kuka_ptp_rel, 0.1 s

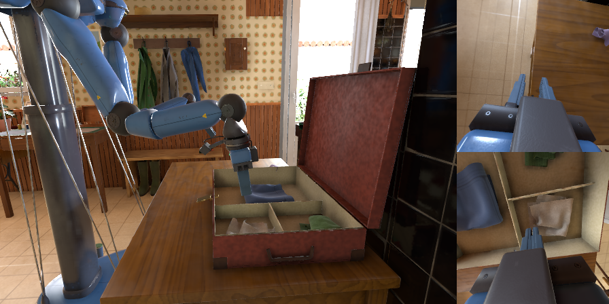R joints 19 23 78 3 -93 -19, 584 -378 118, 16 0 -99, 1 -100 0, 2. L joints 26 -4 113 16 -80 -29, 493 348 148, 54 -4 -84, -7 -100 0, 32. Torso joints 705. Base. Camera 505 -1019 388, 5 97 -24, 100 -6 -2

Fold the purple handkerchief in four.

R: PTP_REL {A1 -0.08, A2 -2.39, A3 4.15, A4 0.45, A5 -0.83, A6 0.06}
R: GRIP(32.4)
L: PTP_REL {A1 -3.09, A2 0.72, A3 -0.87, A4 -1.31, A5 0.44, A6 2.06}
